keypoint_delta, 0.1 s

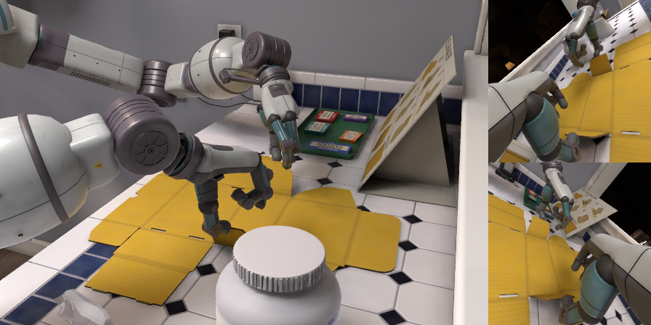R -2 404 690, 25 96 10, 76 -26 59, 34, tips 21 20 139, 23 96 141, 8 54 93. L 76 404 904, 12 96 -23, -20 25 95, 35, tips 22 -20 139, 23 -96 141, 8 -54 93. Base. Camera 474, 0 41 91, 100 0 0

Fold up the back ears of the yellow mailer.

R509498518497499498498501497t503500501m500500500 L494498480502499498503502507t501499500i500500500m500500500 B500500500
